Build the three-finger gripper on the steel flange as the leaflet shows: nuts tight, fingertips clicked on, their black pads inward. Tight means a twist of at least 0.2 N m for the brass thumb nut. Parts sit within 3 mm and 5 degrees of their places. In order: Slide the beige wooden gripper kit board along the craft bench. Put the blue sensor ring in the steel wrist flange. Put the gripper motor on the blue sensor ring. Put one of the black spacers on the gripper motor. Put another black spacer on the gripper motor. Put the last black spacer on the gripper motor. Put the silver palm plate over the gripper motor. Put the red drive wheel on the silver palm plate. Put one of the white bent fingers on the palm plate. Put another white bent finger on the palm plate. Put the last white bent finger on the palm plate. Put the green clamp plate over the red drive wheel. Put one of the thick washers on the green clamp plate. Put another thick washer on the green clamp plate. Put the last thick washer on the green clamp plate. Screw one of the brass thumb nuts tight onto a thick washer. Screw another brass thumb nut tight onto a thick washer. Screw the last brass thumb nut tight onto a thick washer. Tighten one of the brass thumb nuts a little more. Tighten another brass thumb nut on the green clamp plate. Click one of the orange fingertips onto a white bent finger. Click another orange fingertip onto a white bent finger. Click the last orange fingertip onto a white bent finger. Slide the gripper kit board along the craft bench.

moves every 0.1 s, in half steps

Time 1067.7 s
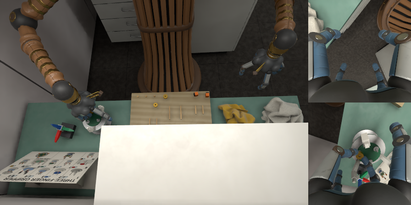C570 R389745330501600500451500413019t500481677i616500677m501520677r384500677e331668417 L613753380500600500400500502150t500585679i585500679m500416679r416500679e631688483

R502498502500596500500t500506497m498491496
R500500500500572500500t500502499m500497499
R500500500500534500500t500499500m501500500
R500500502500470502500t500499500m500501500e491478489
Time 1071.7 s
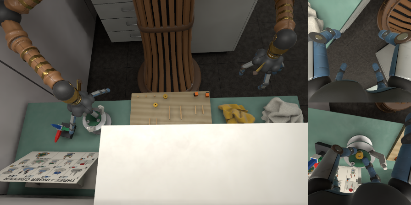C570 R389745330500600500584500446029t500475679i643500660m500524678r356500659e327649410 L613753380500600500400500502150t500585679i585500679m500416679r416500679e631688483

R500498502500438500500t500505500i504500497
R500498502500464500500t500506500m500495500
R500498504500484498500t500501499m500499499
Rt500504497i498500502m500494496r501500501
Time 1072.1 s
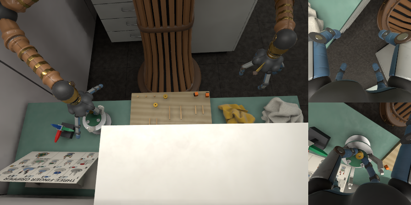C570 R389745330501600500595499468023t500479679i646500657m500521679r354500658e326645408 L613752380500600500400500502150t500585679i585500679m500416679r416500679e631688483

Rt500508495i493500506m500488493r505500504
Rt500511494i493500506m500484492r508500507
R500498500500516500500i492500506m500486493r508500506
R500498502500554500500t500508496i492500506m500488494r508500506
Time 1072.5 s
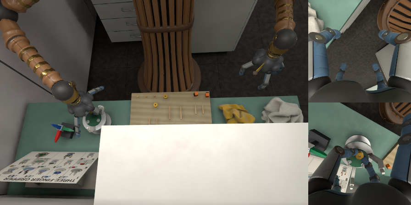C570 R389745330501600500591499458019t500480678i637500665m501520678r363500665e326646409 L613752380500600500400500502150t500585679i585500679m500416679r416500679e631688483

R502498502500586500500t500507496i492500506m499490495r508500506e505532509
R502498502500598500500t500508496i492500505m499489494r508500505
R500498502500600500500t500510495i492500505m499486493r508500505
R500498502500600500500i492500505r508500505e510544513
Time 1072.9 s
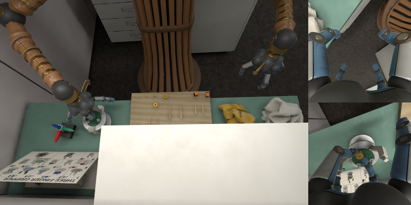C570 R389745330501600500538500407019t500480678i627500671m500520678r372500671e327654413 L613752380500600500400500502150t500585679i585500679m500416679r416500679e631688483

R500498502500598500500i492500505r508500505
R500498500500598500500
R502498502500598500500e517548512
R500498502500598500500
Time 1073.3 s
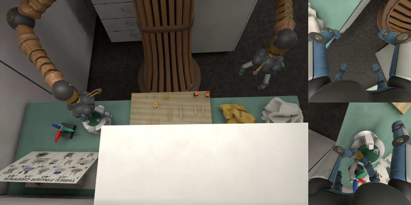C570 R389745330501600500463500407019t500480678i621500675m500519678r379500675e330665416 L613752380500600500400500502150t500585679i585500679m500416679r416500679e631688483

R500498502500598500500
R502498502500588500500t500506497m500492496e519544510
R502498502500564500500t500501499m500499499
R500498502500520502500t500499500m500501500
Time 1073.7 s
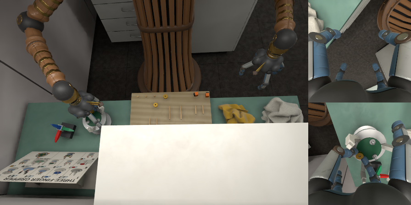C570 R389745330501600500419501441021t500479678i621500676m500521678r379500676e334675419 L613752380500600500400500502150t500585679i585500679m500416679r416500679e631688483

R500498502500458502500t500499500m500501500
R500498502500414500500t500498500m500502500e480452481
R502500502500400500500t500498500m500503500
R500498502500400500500t500498500e482446480
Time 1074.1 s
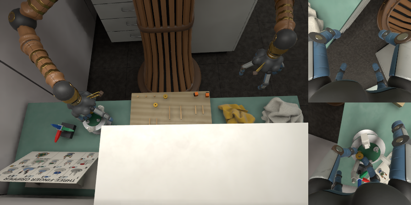C570 R389746330500600500469500405026t500477679i621500676m500523678r379500676e331667417 L613753380500600500400500502150t500585679i585500679m500416679r416500679e631688483

R500498502500402500500m500501500
R500498502500402498500t500499500i512500492m500501500r488500492e486450482
R502498502500402498500t500499500i519500488m500501500r486500491
R500498502500402500500t500499500i519500487r485500490
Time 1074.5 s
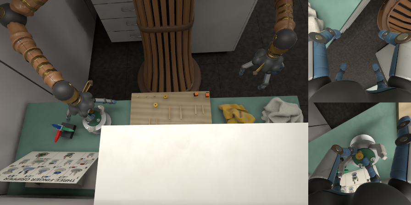C570 R389745330500600500535500406028t500476679i631500669m500524678r371500670e328656413 L613753380500600500400500502150t500585679i585500679m500416679r416500679e631688483

R500498502500402500500i512500491m500501500r485500489e493454479
R500498502500402500500r489500491
R500498502500414500500t500504500i506500495m500496500r492500493
R500498502500438500500e498472488
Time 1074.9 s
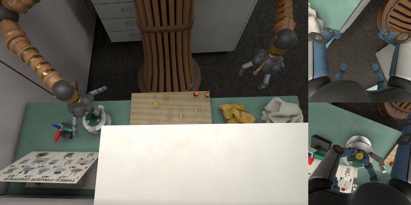C570 R389745330500600500591500458026t500477679i644500660m500523679r355500658e326647409 L613753380500600500400500502150t500585679i585500679m500416679r416500679e631688483

R500498502500484500500t500505500m500496500
R500498502500546498500t500499500m500495500
R500498502500586498500t500503498i501500499m500496498r501500501e504538517
R500500502500598500500t500508496i498500502m500490494r507500506
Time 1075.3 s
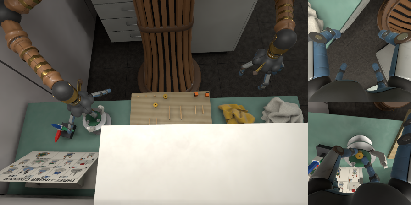C570 R389745330501600500568500427021t500479678i644500659m500520679r355500658e327649410 L613752380500600500400500502150t500585679i585500679m500416679r416500679e631688483

R500500502500600502500t500511494i493500505m500485491
R500498502500600500500i491500507m499486492r508500506e508544515
R500498502500598500500i492500506r508500506
R500498502500598500500i496500503r508500506
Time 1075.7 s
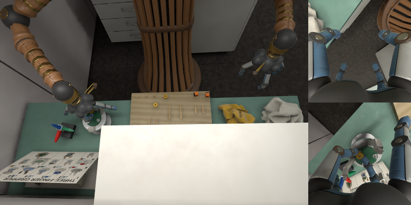C570 R389745330501600500508500400019t500481678i631500669m501519678r363500665e328659414 L613753380500600500400500502150t500585679i585500679m500416679r416500679e631688483

R502498502500598500500i499500501r508500505e516550516
R502498502500598502500r508500505
R502498502500598502500i499500500r508500505e519548512
R502498502498586500500t500505498i499500500m499492496r502500502
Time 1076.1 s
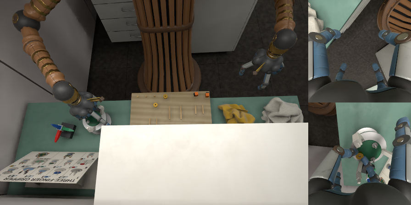C570 R389745330500600500431500428019t500481678i629500671m500519678r374500672e332671418 L613753380500600500400500502150t500585679i585500679m500416679r416500679e631688483

R500498502498560500500t500501500i501500500m500499500r496500498
R500498502500514500500t500499500i499500501m501501500r495500497
R500500502500452500500t500498500m500501500e488468484
R500500502500412502500t500498499i500500501m500502499
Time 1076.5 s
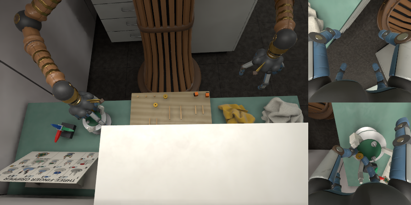C570 R389745330500600500437500422023t500478678i628500671m500521678r370500670e333672419 L613752380500600500400500502150t500585679i585500679m500416679r416500679e631688483

R500498502500400502500i501500499
R500498502500400500500t500499499e482446480
R500498502500402498500
R500498502500402500500t500499501i507500496m500501501r494500496
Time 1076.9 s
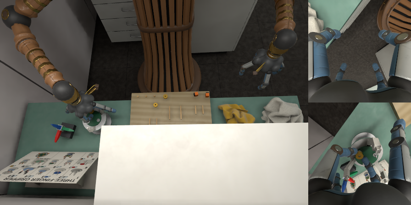C570 R389745330500600500509500400026t500477677i625500674m501523678r369500669e329660414 L613753380500600500400500502150t500585679i585500679m500416679r416500679e631688483

R500498502500402500500t500499501i514500490m500502501r490500492e489450478
R502498502500402500500t500498501i512500491r489500491
R500498502500402500500i515500489r491500493
R500498502500402500500i513500490r494500495e494454481
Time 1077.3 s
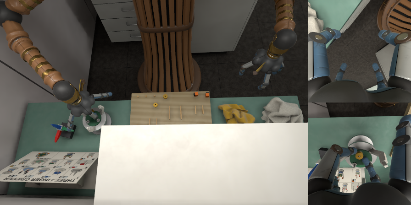C570 R389746330500600500575500434029t500475678i637500665m501524679r356500659e327650410 L613753380500600500400500502150t500585679i585500679m500416679r416500679e631688483

R498498502500416500500t500504500i512500490m499496500r497500497
R500498502500442500500
R502498502500468498500t500504500m500495500
R500498502500488500500t500499500m500498500
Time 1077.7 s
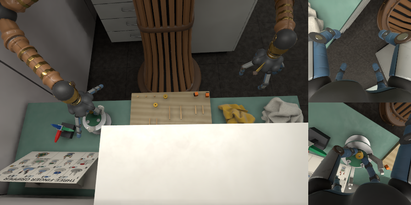C570 R389745330500600500595500468023t500478679i646500658m500521679r359500662e326644408 L613753380500600500400500502150t500585679i585500679m500416679r416500679e631688483

Rt500504498i499500501m500494497r496500496
Rt500508496i495500504m500488493r499500499
Rt500511495i491500507m500485491r503500503
R500498502500524500500i492500506r506500504
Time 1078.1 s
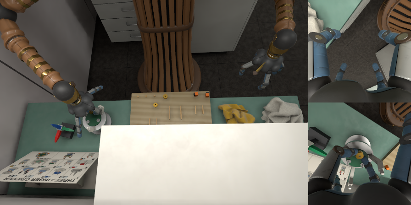C570 R389746330500600500594500465020t500480678i639500663m500520678r363500665e326644408 L613753380500600500400500502150t500585679i585500679m500416679r416500679e631688483

R500498502500564500500i492500506m500485492r506500504
R500498504500590500500i492500506r507500505e504538515
R500498502500598498500i492500505r508500505
R502498502500598500500i492500505r508500505e506542517
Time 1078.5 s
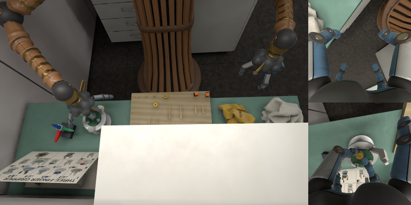C570 R389746330501600500559500419020t500480678i631500669m500519678r371500671e327652411 L613752380500600500400500502150t500585679i585500679m500416679r416500679e631688483

R502498502500598500500t500509495i492500505r505500503
R502498502500598500500i492500505r505500502e510544515
R502498502500598500500i493500504
R502498502500598500500r504500502
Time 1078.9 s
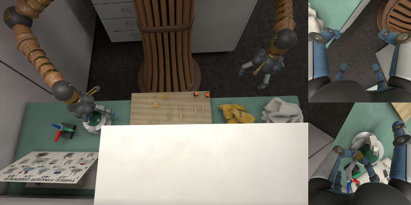C570 R389746330501600500478500402020t500480678i621500675m499519678r379500674e329662415 L613752380500600500400500502150t500585679i585500679m500416679r416500679e631688483

R500498502500598500500r505500502e516548514
R502498502500598500500
R502498502500584502500t500505497m500493496r501500500
R502498502500558502500t500500501i501500500m499500500r496500498e513528506
